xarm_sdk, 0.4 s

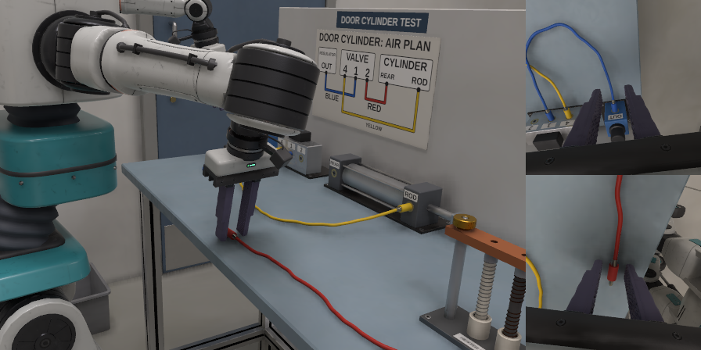R 290 -235 18, 2 24 -97, -100 6 0, 34. L 571 231 158, 23 -3 -97, 15 99 0, 35. Base. Camera -211 -951 404, 59 75 -30, 79 -62 3
right.set_servo_cartesian([289.8, -235.4, 17.9, -179.9, 13.9, -93.2])
right.set_gripper_position(229)
left.set_servo_cartesian([571.1, 231.2, 158.1, 179.9, 13.4, 171.6])
left.set_gripper_position(229)
base.move(0.0, 0.0, 0.0)

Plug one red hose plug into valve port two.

right.set_servo_cartesian([289.7, -235.5, 14.9, -179.7, 13.9, -93.2])
right.set_gripper_position(3)
left.set_servo_cartesian([571.2, 231.2, 158.0, 180.0, 13.4, 171.6])
base.move(-0.1, 0.0, 0.0)
